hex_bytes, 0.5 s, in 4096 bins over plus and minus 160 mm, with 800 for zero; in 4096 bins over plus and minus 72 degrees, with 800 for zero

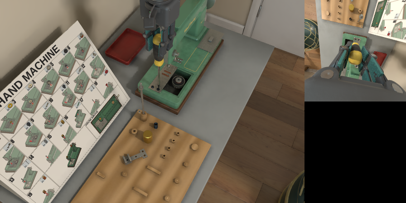R 14 592 596, 0 100 -1, -81 1 59, 28. Base. Camera 840, -1 82 57, 100 1 0

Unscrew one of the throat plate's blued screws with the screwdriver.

80980180480A800E30FFF800800800
